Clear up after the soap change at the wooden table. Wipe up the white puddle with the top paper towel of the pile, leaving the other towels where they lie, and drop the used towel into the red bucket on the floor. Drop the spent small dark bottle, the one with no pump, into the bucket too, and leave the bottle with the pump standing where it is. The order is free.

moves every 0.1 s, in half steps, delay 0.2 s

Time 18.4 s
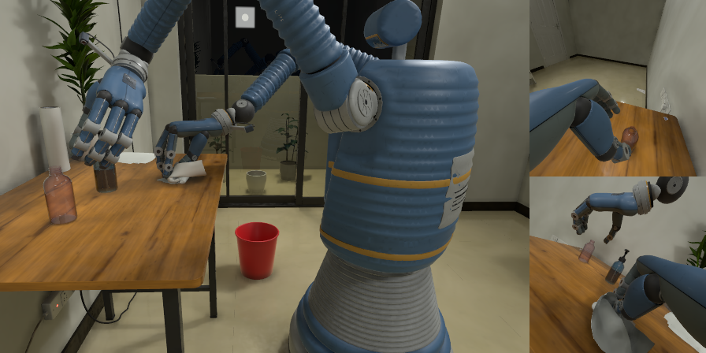C518 R428580509459587474419452468000t526565698i539583701m507581699r478581694e551482604 L399545441452582469445500583089t527483698i537368700m507367700r478366694e491433449

R542500480
R576500468
R582500465
R561500473
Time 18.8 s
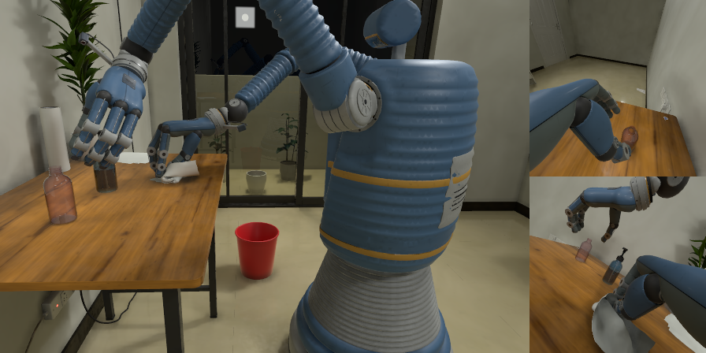C518 R426580509459587474418452468000t526565698i539583701m507581699r478581694e549484603 L399546442452582469445500583089t527483698i537368700m507367700r478366694e491433449

R507500487
R459500505
R424500515e477548480
R417500519e474568495
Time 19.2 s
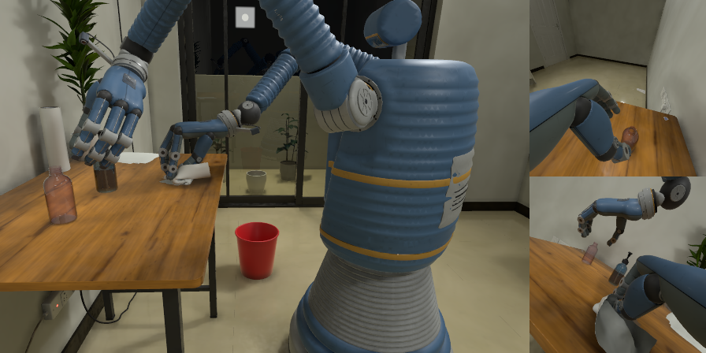C518 R433580505457587475419451468000t526565698i539583701m507581699r478581694e551481604 L399545441452582468445500583089t527483698i537368700m507367700r478366694e491433449

R448500510e479562504
R490500499e487542510
R542500480e497516514
R576500468e504502518
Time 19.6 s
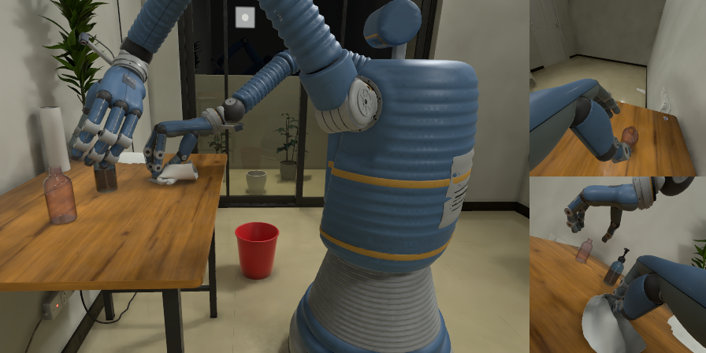C518 R422580507460588474418453467000t526565698i539583701m507581699r478581694e548486602 L399546441452582469445500583089t527483698i537368700m507367700r478366694e491433449

R582500465e506494514
R561500473e503496503
R507500490e494506486
R459500505e487516473
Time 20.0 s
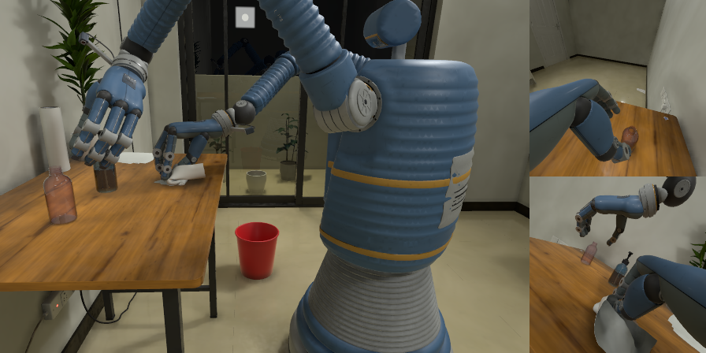C518 R431580503457587475419451468000t526565698i539583701m507581699r478581694e549487606 L399545441452582469445500583089t527483698i537368700m507367700r478366694e491433449

R425500516e480536472
R418500520e477560486
R448500513e482558499
R490500501e490544510
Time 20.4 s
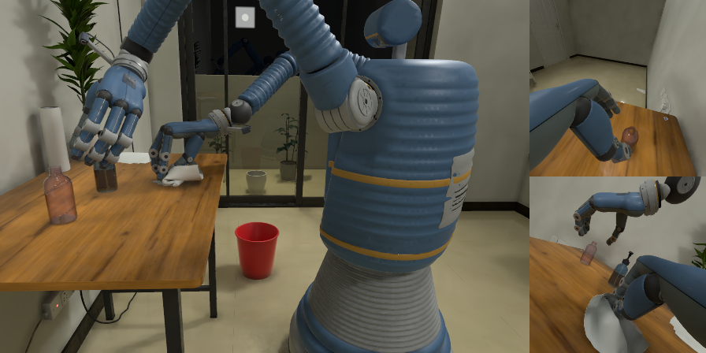C518 R426580503459587474418452468000t526565698i539583701m507581699r478581694e548487604 L399545441452582469445500583089t527483698i537368700m507367700r478366694e491433449

R542500483e499524521
R578500470e503516528
R582500465
R561500473
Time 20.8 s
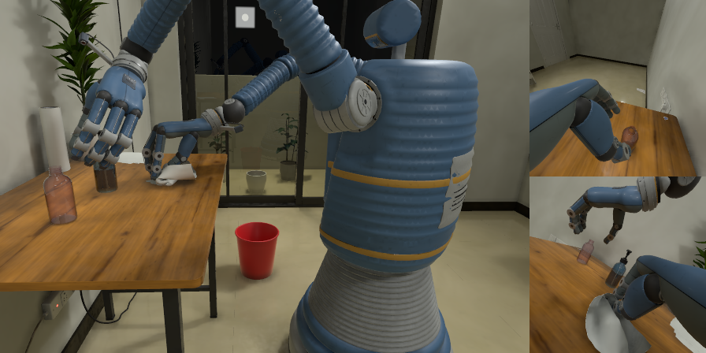C518 R424580504459587474418452468000t526565698i539583701m507581699r478581694e547492605 L399546442452582469445500583089t527483698i537368700m507367700r478366694e491433449

R507500490
R460500506
R425500516e483522461
R417500522e480546472
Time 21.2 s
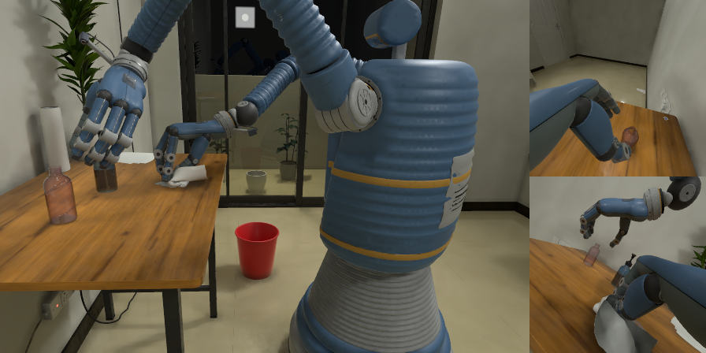C518 R431580500457587475419451468000t526565698i539583701m507581699r478581694e548493608 L399545441452582469445500583089t527483698i537368700m507367700r478366694e491433449

R446500512e484554490
R489500500e490548507
R542500483e497534523
R576500471e502524530
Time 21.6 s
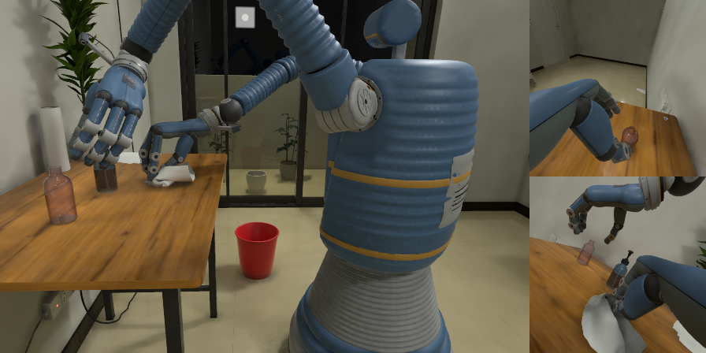C518 R420580502460588474418453467000t526565698i539583701m507581699r478581694e546495604 L399546441452582469445500583089t527483698i537368700m507367700r478366694e491433449

R583500467e503516525
R561500473
R510500490
R460500506
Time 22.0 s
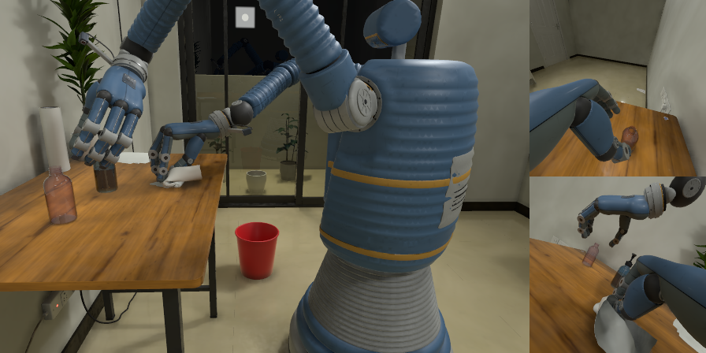C518 R430580499457587475419451468000t526565698i539583701m507581699r478581694e547499609 L399545442452582469445500583089t527483698i537368700m507367700r478366694e491433449

R427500518e485508455
R417500522e483540466
R445500513e486554486
R489500500e492552506
